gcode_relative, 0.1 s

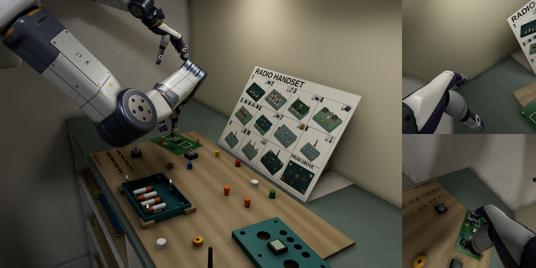R 512 -52 93, -1 1 -100, -7 100 1, 40, tips 15 20 124, 24 75 126, 6 75 125, -10 40 65, -21 39 59. L 664 167 269, 0 0 -100, -100 1 0, 96, tips 15 12 123, 21 -106 124, 4 -106 125, -13 -106 122, -28 -104 102. Base. Camera 21 -934 509, 53 75 -39, 82 -58 0

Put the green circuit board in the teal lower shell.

T1 G91 G1 X13.7 Y12.2 Z-7.3 A-0.2 B-0.2 C0.8 S38.5
T1 M100 (thumb) -0.2 -3.5 0.0
T1 M100 (middle) 0.0 1.7 -0.1
T1 M100 (ring) 0.0 0.0 1.9
T1 M100 (little) -0.9 0.0 0.5
